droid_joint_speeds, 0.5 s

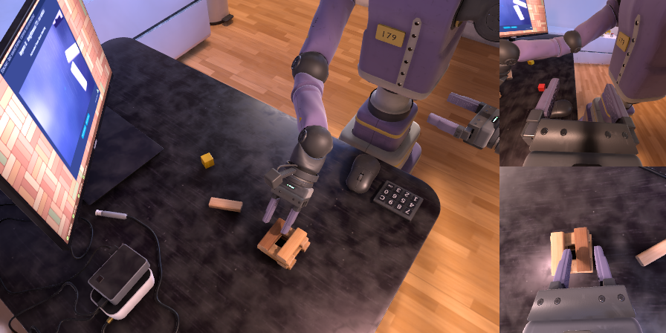R joints 56 -2 -46 58 2 -60 -136, 556 -3 811, 72 2 -69, 3 -100 0, 34. L joints 19 93 -38 117 -4 70 -116, 242 160 967, -12 -99 -7, -99 12 0, 68. Torso joints 297. Camera 861 208 1459, -46 -42 -78, -62 78 -5

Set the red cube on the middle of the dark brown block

[-0.61, 0.46, -0.04, 1.53, -0.14, -0.80, 0.12, 0.21, 0.00, -0.01, 0.00, -0.01, -0.01, 0.00, 0.00, 0.00, 0.001]
